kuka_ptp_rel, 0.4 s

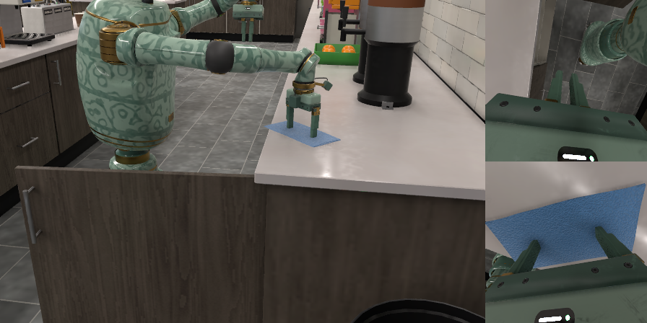R joints 99 15 -98 60 123 -97 29, 620 -117 884, 0 0 -100, 70 -71 0, 100. L joints 122 69 -82 121 160 -116 7, 386 256 1106, 1 -29 -96, -100 0 -1, 14. Torso joints 269. Camera 659 -1584 1366, -14 91 -38, 99 16 1

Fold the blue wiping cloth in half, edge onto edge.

R: PTP_REL {A1 -1.07, A2 2.20, A3 2.31, A4 2.13, A5 -1.32, A6 -1.85, A7 -12.89}
R: GRIP(100.1)
